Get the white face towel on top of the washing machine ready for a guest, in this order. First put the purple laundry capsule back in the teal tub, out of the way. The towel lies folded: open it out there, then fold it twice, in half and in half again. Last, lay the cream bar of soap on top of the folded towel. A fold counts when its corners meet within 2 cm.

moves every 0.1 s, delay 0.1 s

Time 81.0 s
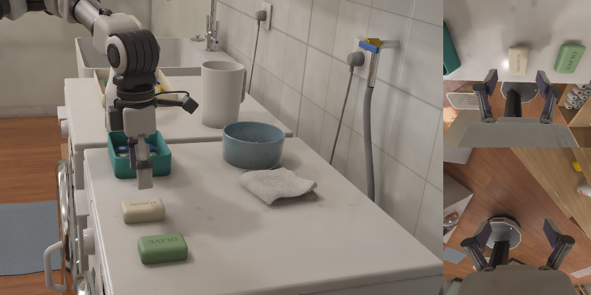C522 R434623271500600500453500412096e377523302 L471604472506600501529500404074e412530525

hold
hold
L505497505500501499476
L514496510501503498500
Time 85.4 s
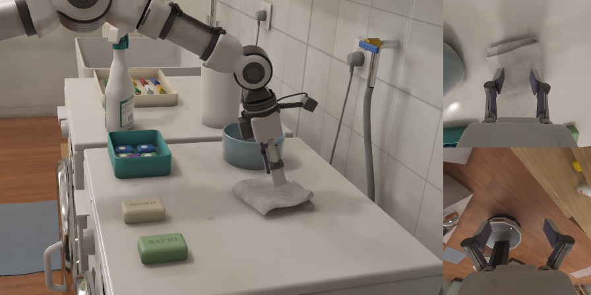C522 R434623271500600500453500412096e377523302 L533611495529596504515500401050e443531486

L498497498
L498498498
hold
hold
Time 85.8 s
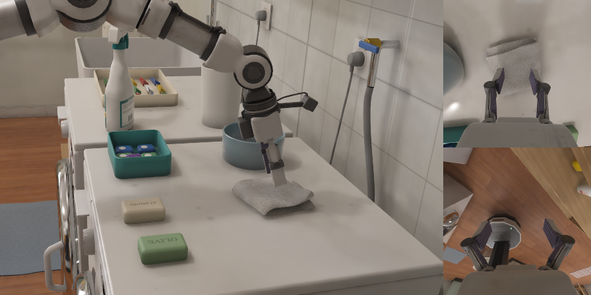C522 R434623271500600500453500412096e377523302 L533610495529596504515500401050e443531486

hold
L499498503500504499496
L500498508500508497500
L501499513500512496500
L502499517500515495500
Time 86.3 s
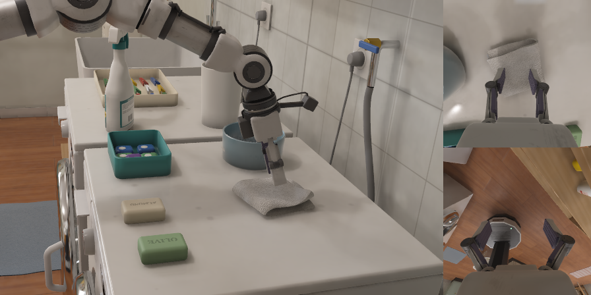C522 R434623271500600500453500412096e377523302 L534610496530595503509500400046e442532487

L503499519500519495500
L504500520500520494500
L503499518500518494500
L502499515500515495500
